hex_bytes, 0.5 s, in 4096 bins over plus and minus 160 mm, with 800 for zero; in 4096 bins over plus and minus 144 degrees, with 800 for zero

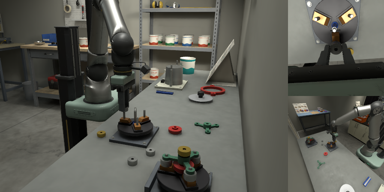R -72 310 848, 0 100 0, -32 0 -95, 28. Base. Camera 1271, 0 30 95, 100 0 0

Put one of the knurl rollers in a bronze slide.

7FE800958800800800FFF800800800
